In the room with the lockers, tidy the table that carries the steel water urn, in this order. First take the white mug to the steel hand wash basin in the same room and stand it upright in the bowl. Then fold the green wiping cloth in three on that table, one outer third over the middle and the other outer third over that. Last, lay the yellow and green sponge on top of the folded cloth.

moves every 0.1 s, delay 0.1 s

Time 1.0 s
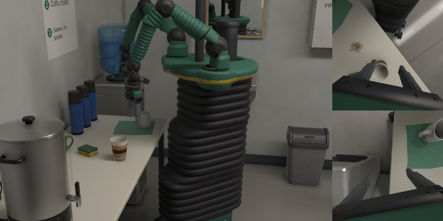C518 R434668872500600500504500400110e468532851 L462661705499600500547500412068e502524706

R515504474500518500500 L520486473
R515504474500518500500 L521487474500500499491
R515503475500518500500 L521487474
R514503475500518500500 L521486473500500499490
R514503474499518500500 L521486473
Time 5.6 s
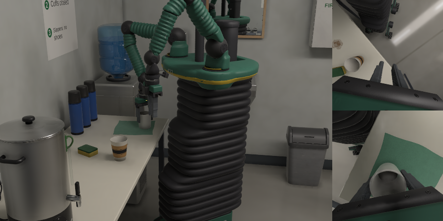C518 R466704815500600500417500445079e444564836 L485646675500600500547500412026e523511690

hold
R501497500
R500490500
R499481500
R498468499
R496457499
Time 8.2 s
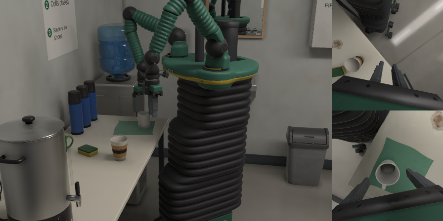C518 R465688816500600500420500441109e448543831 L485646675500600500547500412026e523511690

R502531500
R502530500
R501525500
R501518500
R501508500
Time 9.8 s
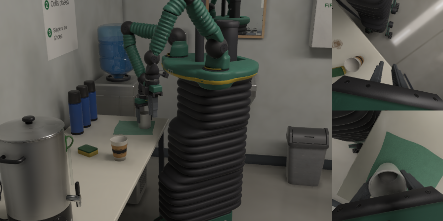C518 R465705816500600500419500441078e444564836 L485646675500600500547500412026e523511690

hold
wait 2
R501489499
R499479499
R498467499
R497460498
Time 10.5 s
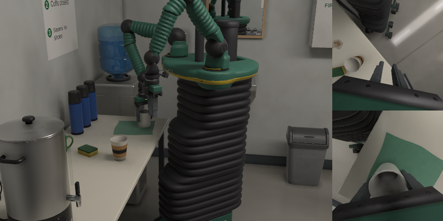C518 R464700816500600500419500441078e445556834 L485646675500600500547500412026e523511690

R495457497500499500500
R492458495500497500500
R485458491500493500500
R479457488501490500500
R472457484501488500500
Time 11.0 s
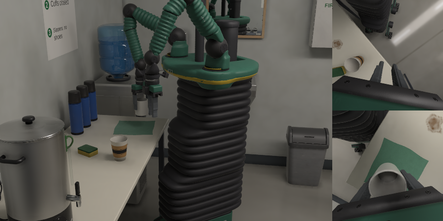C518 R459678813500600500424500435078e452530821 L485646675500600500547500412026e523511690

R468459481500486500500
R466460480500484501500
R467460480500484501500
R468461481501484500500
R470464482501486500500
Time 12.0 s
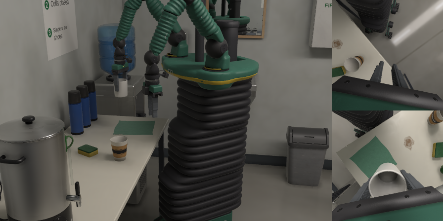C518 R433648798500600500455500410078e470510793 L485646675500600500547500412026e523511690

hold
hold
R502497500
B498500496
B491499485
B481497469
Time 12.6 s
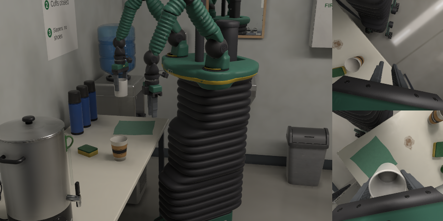C518 R434648799500600500454500411078e470510793 L484646676500600501547500411026e523511690

B472496454
B465495443
B460495436
B458495432
B459495433
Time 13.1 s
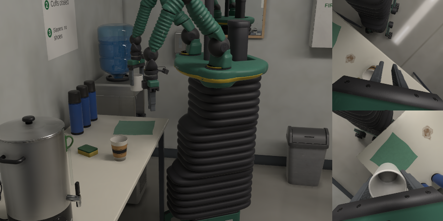C518 R461648836500600500436500423078e496510823 L483646705500600500525500403026e524511710

B463496439
B469497449
B477497463
B487498479
B496498491
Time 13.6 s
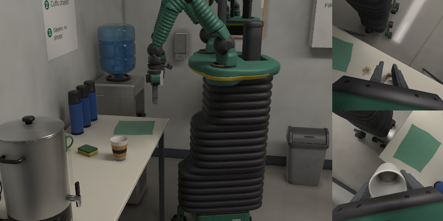C518 R487647858499600500424499435078e518510839 L486646725500600500509500400026e526511723

B498493492
B497484485
B495476476
B492468467
B489460459
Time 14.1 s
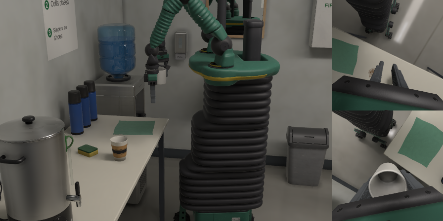C518 R493647873500600501419501441078e524510854 L482647740500600501502501400026e524511738

B487453452
B485448445
B483444440
R502498499500499500500 B482440436
B480437432
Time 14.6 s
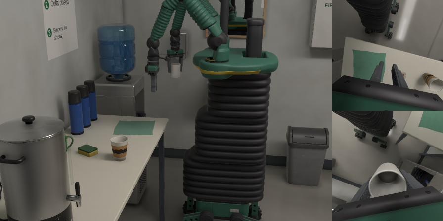C518 R521648921500600500409500459078e548510895 L483646794501600500480500402026e523511781

R503497499 B479435430
B479434429
B480434429
B480435431
B481437434
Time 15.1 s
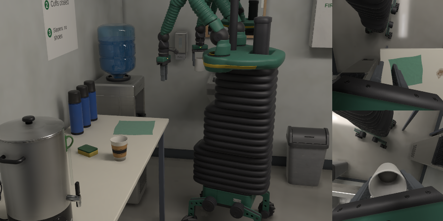C518 R571648969500600500401500484078e588510936 L500646856500600500455500411026e535511833

B483441437
B484446442
B486452449
B488458456
B490465463
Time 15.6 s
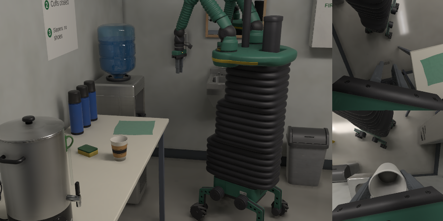C518 R617648997500600500400500505078e627510959 L525646901500600500438500422026e553511870

B492473471
B495481479
B497490488
hold
hold
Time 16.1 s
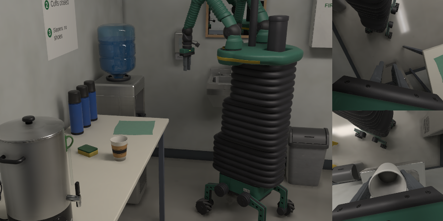C518 R633648999500600500401500512078e640510965 L535646913500600500432500426026e560511881

hold
hold
hold
hold
hold
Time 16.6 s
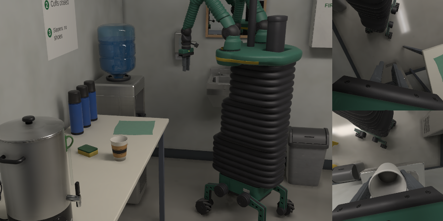C518 R632648999500600500401500512078e640510966 L534646912500600500432500426026e561511881

hold
hold
hold
R504500504500497500500
R509503511500494500500
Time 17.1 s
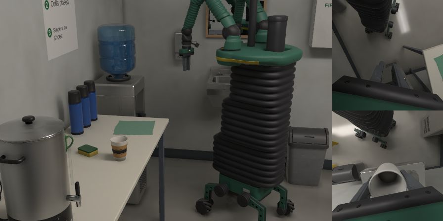C518 R633648999500600500401500510078e640511966 L534646913500600500432500426026e561511881

R516507520500491500500
R522510528501488500500
R525512533501485500500
R526512535501484500500
R526513536501483500500
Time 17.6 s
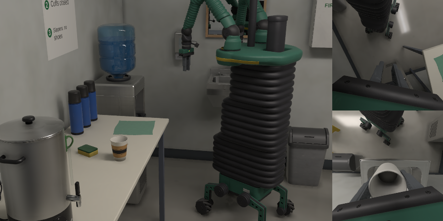C518 R642654999500600500400500490078e645516976 L534646913500600500432500426026e560511881

R526513535501483500500
R525512533501484500500
R522510529501486500500
R517506522501490500500
R511503513501493500500
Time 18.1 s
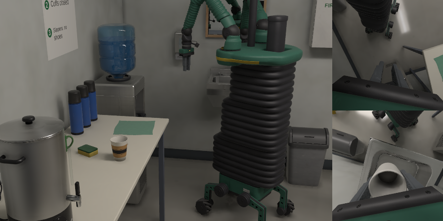C518 R655662999500600500408500462078e657528990 L534646913500600500432500426026e560511881

R505500506
hold
hold
hold
R500497498500500500500
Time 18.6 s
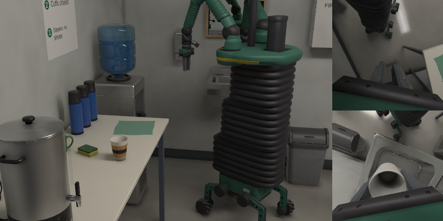C518 R656663999500600500409500459078e657530991 L534646913500600500432500426026e560511881

R500502498
R501511499
R500524499
R500537499
R500546498
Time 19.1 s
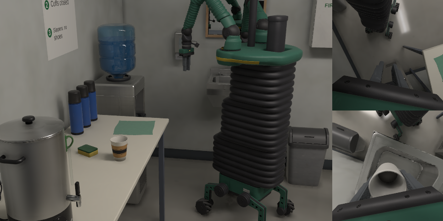C518 R656673999500600500409500459078e657538996 L534646913500600500432500426026e560511881

R500549498
R500549498
R500549498
R500548498
R500547498
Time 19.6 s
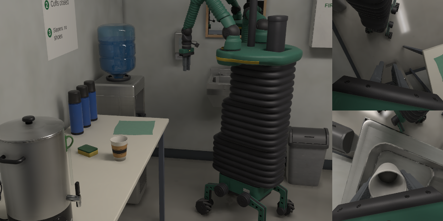C518 R656700999500600499409500459078e657561999 L534646913500600500432500426026e560511881

R500540499
R501529499
R501516499
R500505498
hold
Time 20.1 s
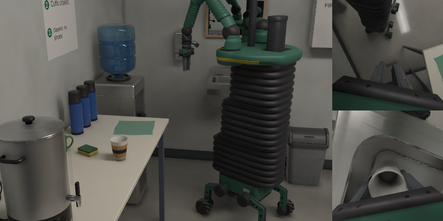C518 R657715999500600500409500459078e658574999 L534646913500600500432500426026e560511881

hold
hold
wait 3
R501496499
hold
hold
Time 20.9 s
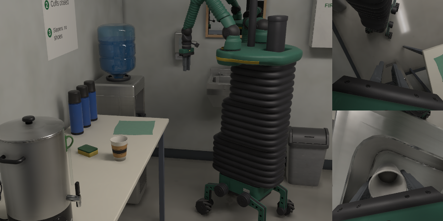C518 R657715999500600500409500459078e658575999 L534646913500600500432500426026e560511881

hold
R500498499
R500501499
R500503498
R500503498
R500503499
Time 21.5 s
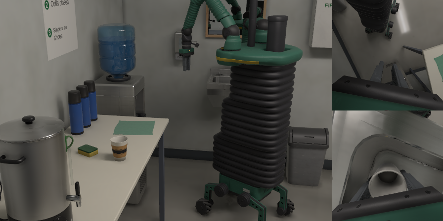C518 R657717999500600500409500459078e658577999 L534646913500600500432500426026e560511881

R500503499
R500503498
R500497499
hold
hold
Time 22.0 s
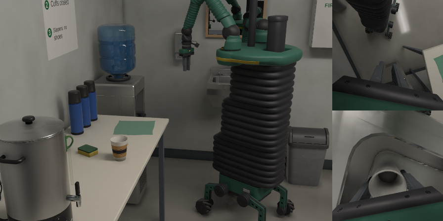C518 R657718999500600500409500459078e658578999 L534646913500600500432500426026e560511881

hold
R500497498
hold
R500498498500500500520
hold
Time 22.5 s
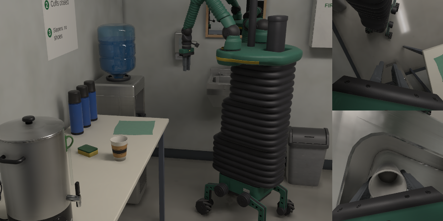C518 R656718999500600500409500459081e658578999 L534646913500600500432500426026e560511881

R500499498
hold
R500497499
R500489499
R500479499
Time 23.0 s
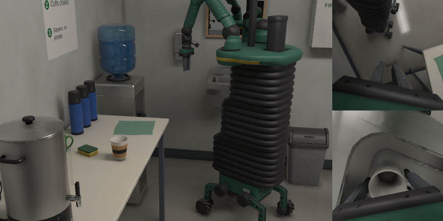C518 R656716999500600500409500459098e658576999 L534646913500600500432500426026e560511881

R500464499
R500452499
R500445499
R500444498
R500443498
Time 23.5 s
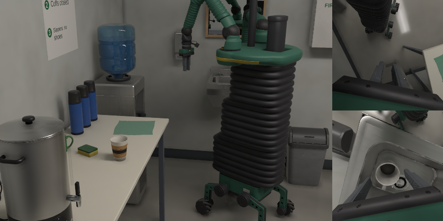C518 R656693999500600501409500459098e658554999 L534646913500600500432500426026e560511881

R499443497499499500495
R493444492499498500500
R486448486499497500486
R476458477499495500500
R467468469499493500489
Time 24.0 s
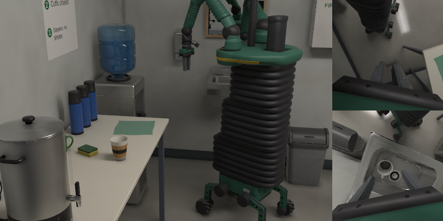C518 R651667999500600501411500455083e655531992 L534646913500600500432500426026e560511881

R462476464499492499500
R460480463499492499490
R460483463499492500500
R460483462499491500489
R460483462499491500500
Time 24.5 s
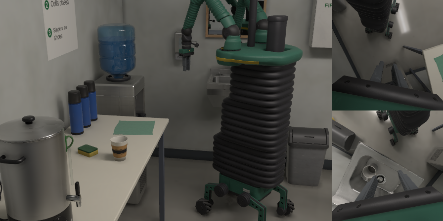C518 R631657999501600500418500442051e643519978 L534646913500600500432500426026e560511881

R460483463500492500489
R461484463500492501500
R461484463499492501490
R462484464499492500500
R465485467500492500496
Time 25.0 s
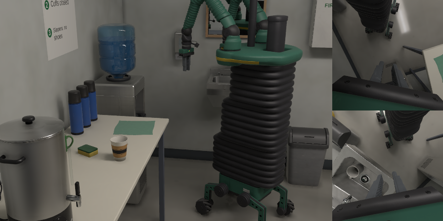C518 R610649994500600500428500431029e634512964 L534646912500600500432500426026e561511881

R473488475500494500500
R483492483499496500500
R492495491
hold
hold
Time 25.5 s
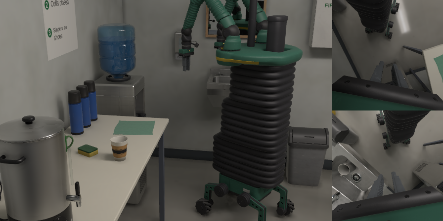C518 R602646986501600500433500426025e631510958 L534646912500600500432500426026e560511881

hold
hold
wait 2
R501500499
hold
hold
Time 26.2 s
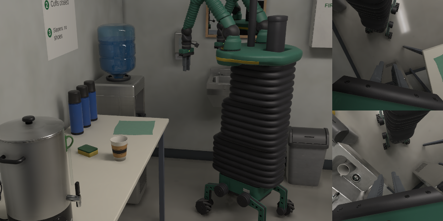C518 R602646986500600499432500426025e631511958 L534646912500600500432500426026e560511881

hold
B501503503
B503513513
B506527526
B509540538
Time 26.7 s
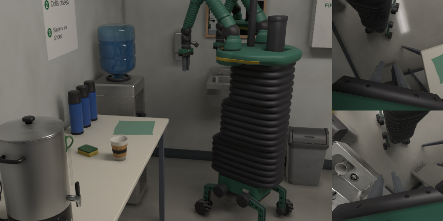C518 R598647984500600499434499424025e628511957 L532646909500600500434499424026e559511879

B511550547
B512556554
B512559557
B512557556
B511551551
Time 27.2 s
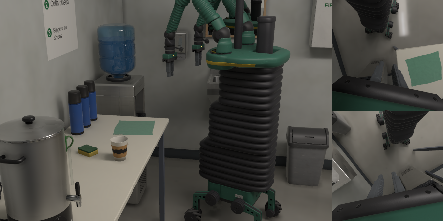C518 R549646949501600500452500412025e585511929 L500647861501600501452501412026e534511837

B509542543
B507531532
B504518518
B503508509
B507510514
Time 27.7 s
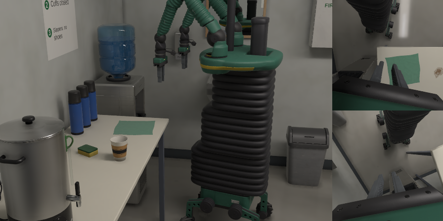C518 R531646930501600500461501408025e568511915 L491646838501600501461501408026e528511819

B515521528
B523533543
B529542555
B532549562
B533550564
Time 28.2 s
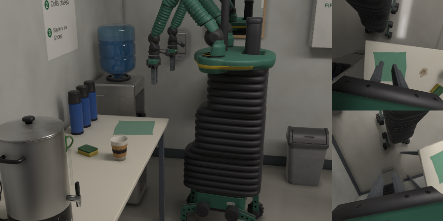C518 R499647906501600499478499403025e538511893 L476646808500600500477500403026e514511792

B532547562
B528541556
B523532546
B516521531
B507510515
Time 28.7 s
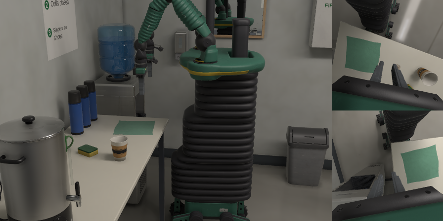C518 R470646867501600501496501400025e510511867 L465647767500600502496502400026e506511763

hold
hold
hold
hold
hold
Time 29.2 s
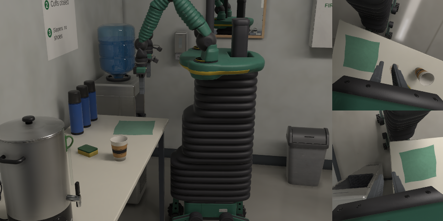C518 R470646869500600499497499400025e510511866 L466646769500600500497500400026e506511762

hold
hold
hold
hold
hold
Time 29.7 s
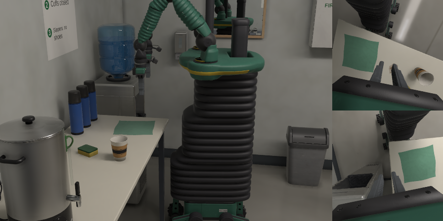C518 R470646867501600500497500400025e510511865 L466646767500600501497501400026e506511761

R501500501 L501499501
R501503500e499505500 L501503500e499505500
R501508500e499510500 L501508500e499510500
R501513500e500516500 L501513500e499516500
R501517500e499520500 L501518500e499520500
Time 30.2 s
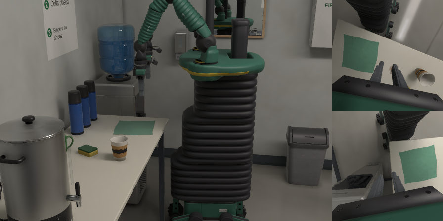C518 R470650868501600500497500400025e509514865 L466650768500600500497500400026e506514761

R501522500e497523500 L501523500e497524500
R501525500e495525500 L501525500e495525500
R501523500e496524500 L501522500e497523500
R501520500e498522500 L501520500e499522500
R501519500e499522500 L501519500e499522500
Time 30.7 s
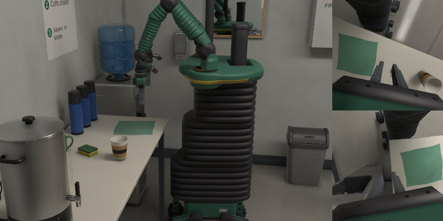C518 R469662868501600500497500400025e508526865 L465662768500600500497500400026e505526761

R502520500e499522500 L502520500e499522500
R501519500e500522500 L501519500e500522500
R501520500e500522500 L501520499e500522500
R501521500e499523500 L501520500e499523500
R501522500e498523500 L501521500e498523500
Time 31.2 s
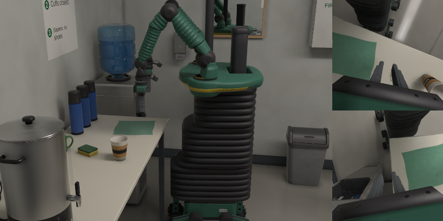C518 R470674868501600500497500400025e508537865 L466674768500600500497500400026e505538761

R501519500e499522500 L501520500e499522500
R501519500e500521500 L501520500e499522500
R501520500e499522500 L501520500e499522500
R501520500e499522500 L501520500e499522500
R501519500e500521500 L501519500e500521500
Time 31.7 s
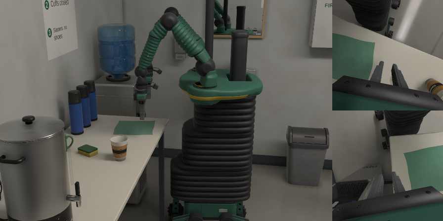C518 R470685868501600500497500400025e508549865 L466685768500600500497500400026e505549761

R501519500e500521500 L501519500e500521500
R501519500e500522500 L501518500e500521500
R501520500e499522500 L501519500e499522500
R501519500e500521500 L501519500e499522500
R501517500e501520500 L501518500e501521500
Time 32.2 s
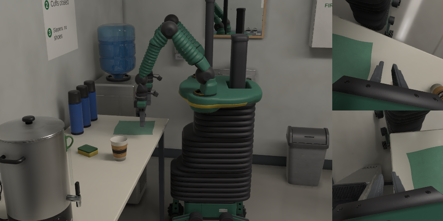C518 R470696868501600500497500400025e508560865 L466696768500600500497500400026e505560761

R501513500e504518500 L501513500e504518499
R501508500e503512500 L501507500e503512499
L501502500
hold
hold
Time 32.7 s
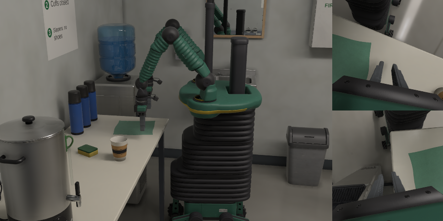C518 R470700868501600500497500400025e510564865 L466700768500600500497500400026e506565761

hold
hold
R504500491 L505500508
R507502481 L509502517
R511504467 L515504528
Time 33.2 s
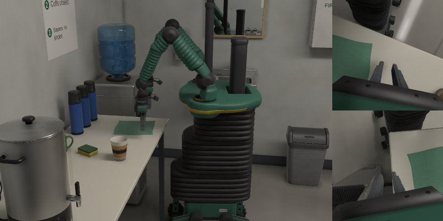C518 R471700864501600500497500400025e510564863 L467700771500600500497500400026e506564763

R514505457500499501500 L519505537500499500500
R517505451 L522506542
R517507451 L522507542500499500500
R513514461 L517513533
R509520475500499500500 L511520522
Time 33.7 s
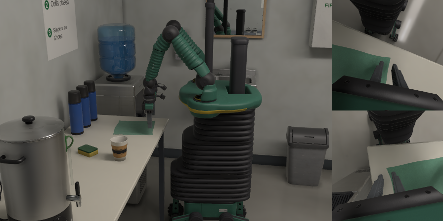C518 R478705842500600500498500400025e510566849 L477705790500600500498500400026e506565777

R504522488 L505522511500500500500
R501519496 L502519503
R501511499 L501511500
hold
L501499500
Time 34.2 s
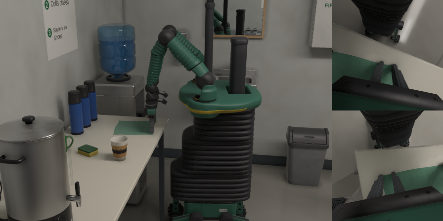C518 R479713838500600500498500400025e505571845 L478713793500600500498500400026e501571782

hold
hold
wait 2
R500499500
hold
hold
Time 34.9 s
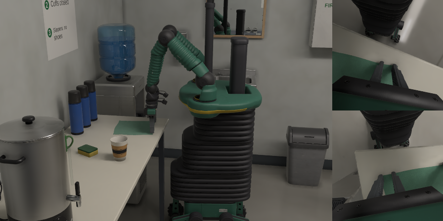C518 R479713838500600500498500400025e505571845 L478713793500600500498500400026e501571782

hold
R501501500 L501501500
R501506500 L500505500
R501507500 L500507500
R500505500 L500505500
L500504500
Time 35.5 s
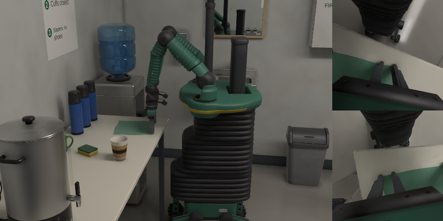C518 R479715838500600500498500400025e504573845 L478715793500600500498500400026e500572783

R500502500500501499500 L500503500500500500500
L500502500
R500501500
hold
hold
R500501499500500500495 L500501501500500500495
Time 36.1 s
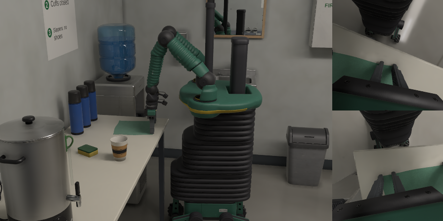C518 R479715838500600500498500400025e504573845 L478715793500600500498500400026e500572783

R500501498 L500501502
R500501497 L501501503500500500495
R501501497500500500495 L501501504
R501501496 L501501503500500500495
R501501496500500500495 L501501503
